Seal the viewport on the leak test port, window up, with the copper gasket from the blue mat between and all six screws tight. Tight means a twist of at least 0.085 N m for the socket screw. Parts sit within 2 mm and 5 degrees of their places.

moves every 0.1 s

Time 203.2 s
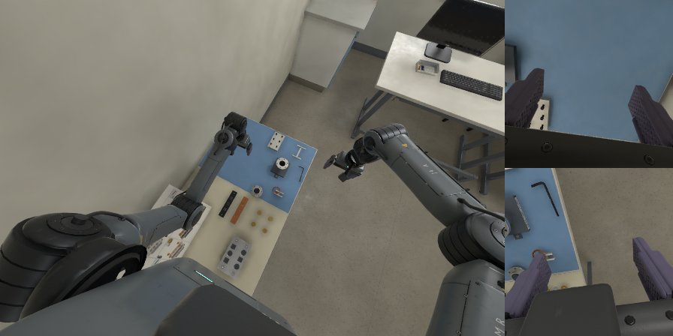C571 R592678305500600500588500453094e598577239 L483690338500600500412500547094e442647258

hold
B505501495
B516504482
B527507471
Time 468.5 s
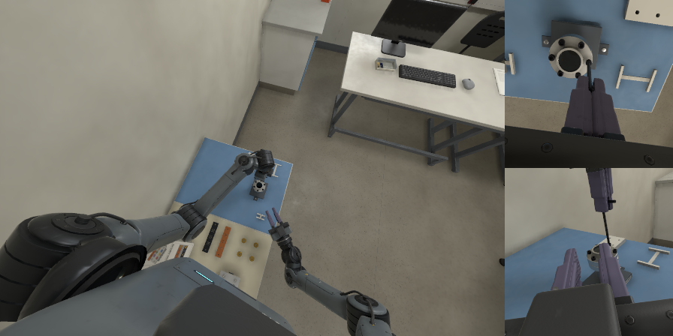C571 R519707270459500591591500541024e576641191 L510707311500600500528500596004e445648253

L500500500501448500500
L500500500500448500500
L500500500500448500500
L500500499500448500500
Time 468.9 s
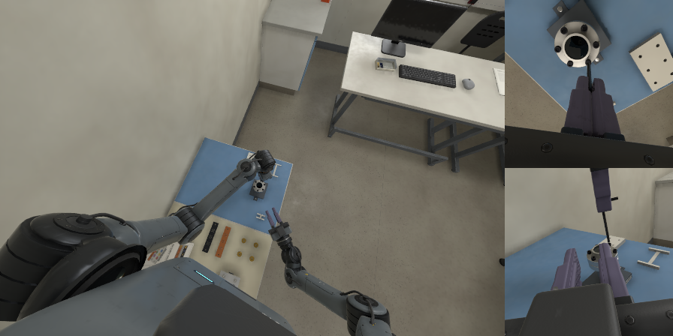C571 R519707270459500591591500541024e576641191 L510707311500600500450500587004e443649252

L500500499500448500500
L500500500500448500500
L500500500500448500500
L501500500500447500500
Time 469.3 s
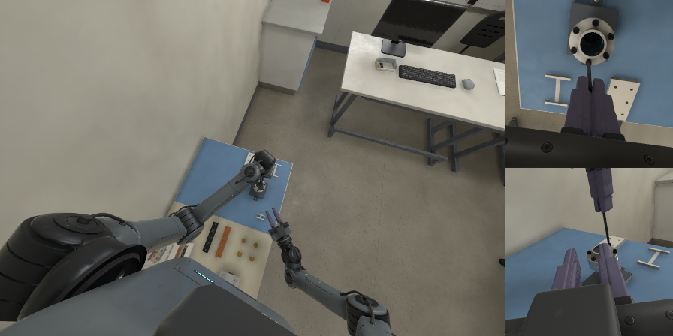C571 R519707270459500591591500541024e576641191 L510707311500600500406500534004e443649251

L501500500500448500500
L501500500500448500500
L500500500500448501500
L500499500500448501500
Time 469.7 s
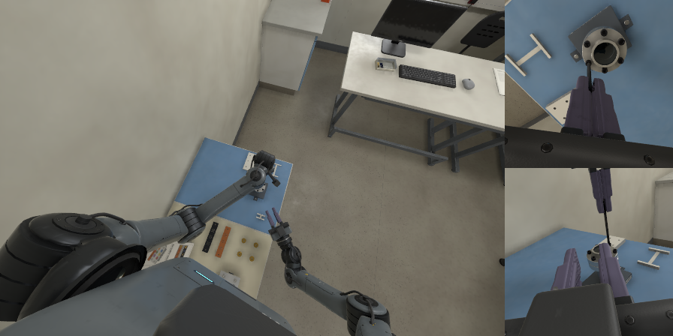C571 R519707270459500591591500541024e576641191 L511708311500600500416500446004e445648252

L500499501500448500500
L500500500500447500500
L501500500500447500500
L501500500500448500500
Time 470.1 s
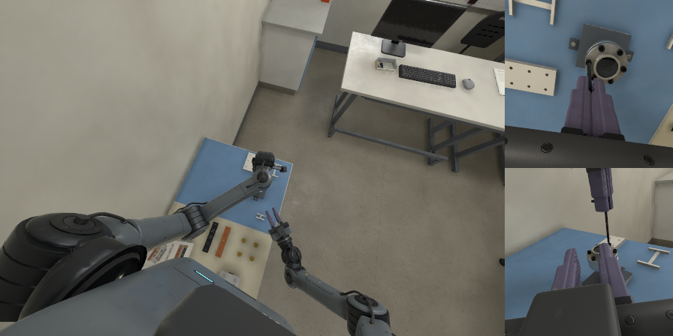C571 R519707270459500591591500541024e576641191 L511707311501600500481500402004e448647254

L500500500500448501500
L500500501500448501500
L500500501500452501500e508497502
L500501500500471500500
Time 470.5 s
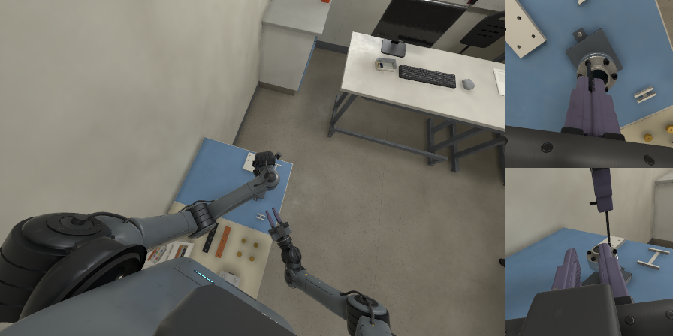C571 R519707270459500591591500541024e576641191 L511707311500600500555500417004e453646256

L499503500500490500500
L500505500
L501505500
hold
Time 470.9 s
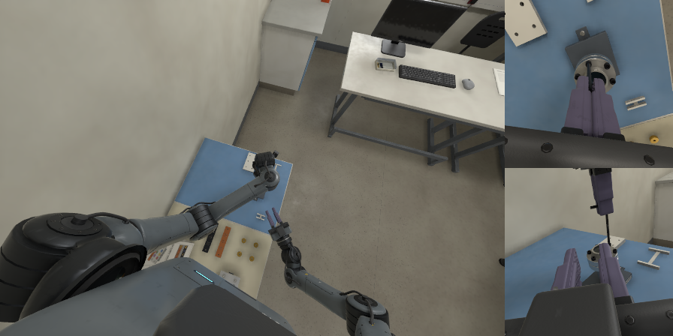C571 R519708270459500591591500541024e576641191 L511710311500600500563500422004e455645254

hold
hold
L500500500500523500500
L500500500500546500500
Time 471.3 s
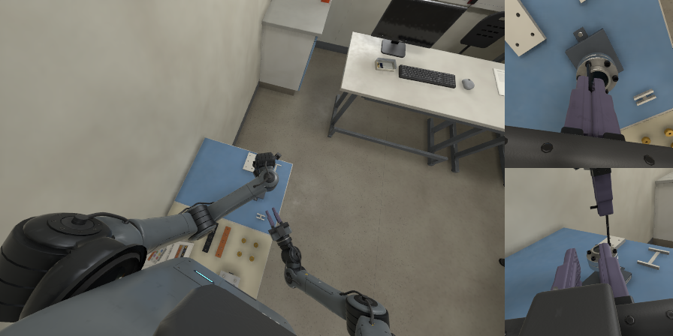C571 R519708270459500591591500541024e576641191 L511710311500600500542500409004e454646254

L500501500500553500500
L500500499500554500500
L499500499500554500500
L499500500500554500500
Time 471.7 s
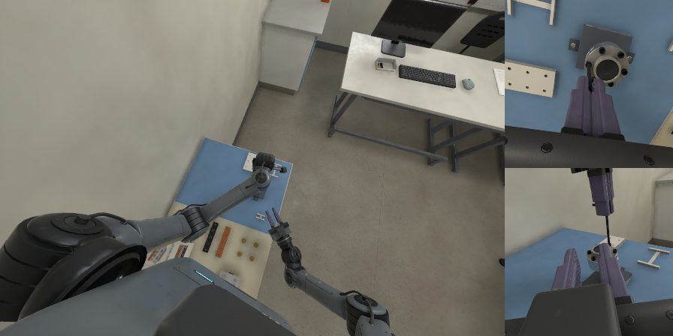C571 R519708270459500591591500541024e576641191 L511710311500600500462500407004e448648252

L499500500500554500500
L499500500500554500500
L499500500500553500500
L499500500500553501500
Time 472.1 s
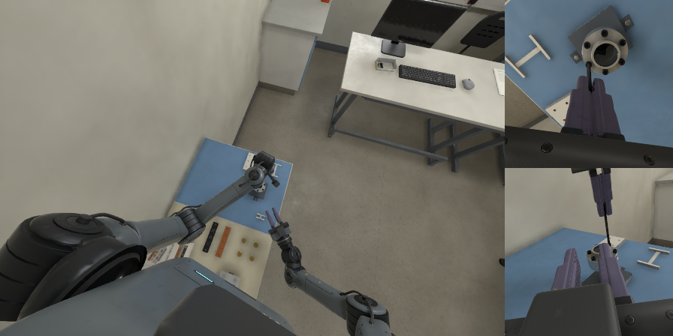C571 R519708270459500591591500541024e576641191 L511710311501600500410500455004e444649251

L499500500500553501500
L499500500500553500500
L499500501500553500500
L500500501500553500500
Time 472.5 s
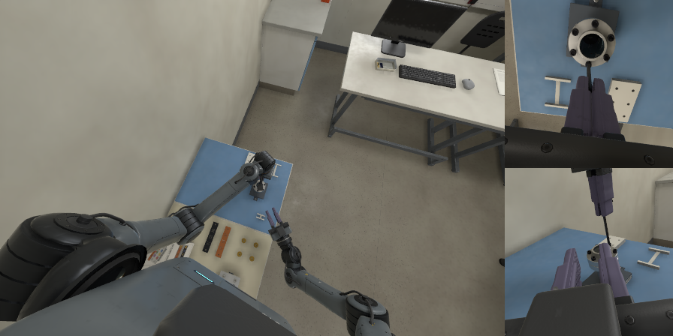C571 R519708270459500591591500541024e576641191 L510710311500600500410500544004e443649251

L500500501500553500500
L500500500501554500500
L500501501501554500500
L500501501500553500500
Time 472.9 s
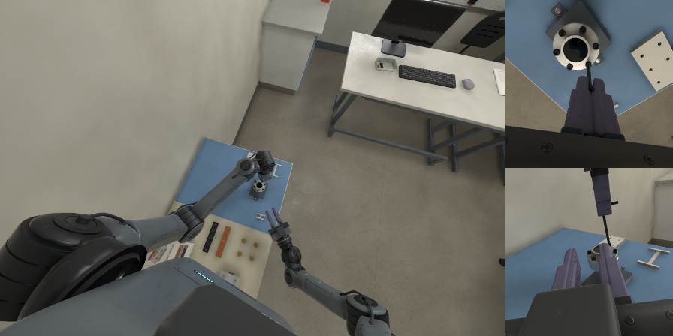C571 R519708270459500591591500541024e576641191 L510710311500600500472500596004e443648253

L500500501500553500500
L500500501500553500500
L500500501500553500500
L500500501500553500500
